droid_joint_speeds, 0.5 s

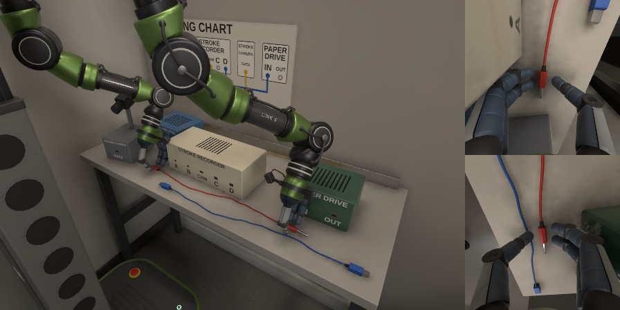R joints 43 10 53 -26 -94 -37, 293 -487 24, 0 0 -100, 100 -1 0, 28, tips 0 -23 145, 12 22 147, -12 22 147. L joints -34 1 64 22 -99 31, 289 31 24, 0 0 -100, -100 -1 0, 28, tips 0 23 145, 12 -22 146, -12 -22 146. Torso joints 820. Base. Camera -225 -684 561, 69 50 -52, 58 -82 -2

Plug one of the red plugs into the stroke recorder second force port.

[0.00, 0.02, -0.05, 0.00, 0.02, 0.02, 0.78, 0.000, 0.000, 0.000, 0.000, 0.000, 0.000, 0.000, 0.000, 0.000, 0.00, 0.01, -0.03, 0.00, 0.01, -0.01, 0.78, 0.000, 0.000, 0.000, 0.000, 0.000, 0.000, 0.000, 0.000, 0.000, 0.000, 0.000, 0.000, 0.000]
